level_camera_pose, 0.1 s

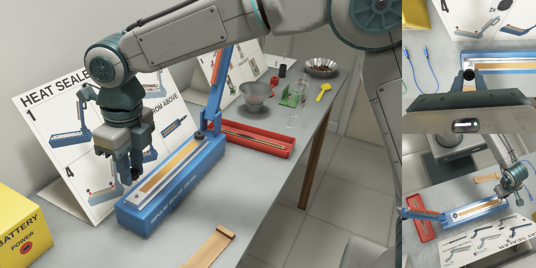R -131 406 475, 0 100 0, 46 0 89, 24. Camera 544, 0 55 83, 100 0 0
R467602369500600500546500589024

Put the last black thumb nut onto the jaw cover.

R467603369500600500546500589016
